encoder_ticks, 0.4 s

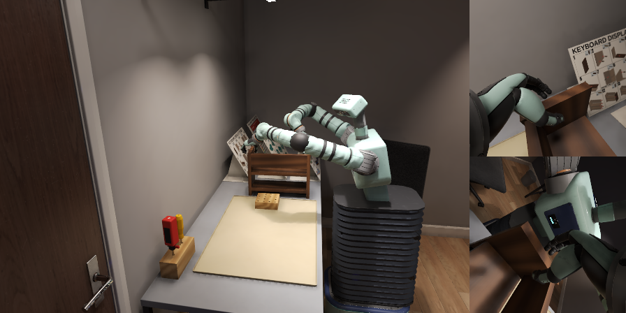R joints 124 58 -86 109 -52 98 33, 345 -44 256, 0 33 -95, -100 -1 0, 46, tips 13 10 104, 17 68 105, 3 68 105. L joints 119 41 -90 71 -101 52 -120, 674 -34 255, 0 -52 -86, -100 -1 0, 45, tips 13 -11 104, 18 -68 106, 3 -68 105. Torso joints 171. Base. Camera 345 1796 821, 21 -93 -31, -98 -21 -4
3464,2708,1065,3285,1454,3160,2423,46,13,10,104,17,68,105,3,68,105,3403,2512,1022,2859,895,2638,684,45,13,-11,104,18,-68,106,3,-68,105,171,0,0,2048

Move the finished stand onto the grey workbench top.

3517,2709,1089,3227,1464,3252,2404,46,13,10,104,17,68,105,3,69,105,3450,2506,1041,2803,942,2705,603,46,13,-10,105,18,-68,105,4,-67,105,171,0,0,2048
